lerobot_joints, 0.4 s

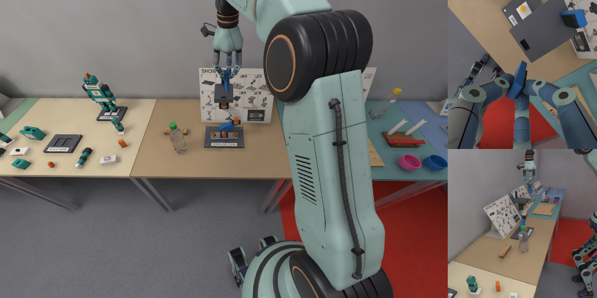R joints -1 30 53 -2 89 84, 577 0 433, -1 -3 -100, 13 -99 3, 7, tips 0 -19 151, 6 4 146, -7 3 146. Torso joints 262. Base. Camera 42 188 780, 55 -18 -82, -30 -95 0
{"j1.pos": -0.7, "j2.pos": 29.8, "j3.pos": 53.2, "j4.pos": -1.8, "j5.pos": 89.0, "j6.pos": 83.6, "grip.pos": 5, "thumb_x.pos": 0.0, "thumb_y.pos": -19.3, "thumb_z.pos": 151.4, "index_x.pos": 6.2, "index_y.pos": 3.7, "index_z.pos": 146.4, "middle_x.pos": -6.8, "middle_y.pos": 3.5, "middle_z.pos": 146.1, "t1.pos": 262.2, "forward.pos": 0.0, "left.pos": 0.0, "turn_left.pos": 0.0}

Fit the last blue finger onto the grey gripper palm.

{"j1.pos": -1.3, "j2.pos": 34.0, "j3.pos": 46.5, "j4.pos": -2.3, "j5.pos": 91.7, "j6.pos": 55.3, "grip.pos": 0, "thumb_x.pos": 0.0, "thumb_y.pos": 2.9, "thumb_z.pos": 141.7, "index_x.pos": -2.6, "index_y.pos": -11.8, "index_z.pos": 137.3, "middle_x.pos": 2.1, "middle_y.pos": -11.7, "middle_z.pos": 136.4, "t1.pos": 262.1, "forward.pos": 0.1, "left.pos": 0.0, "turn_left.pos": 0.0}
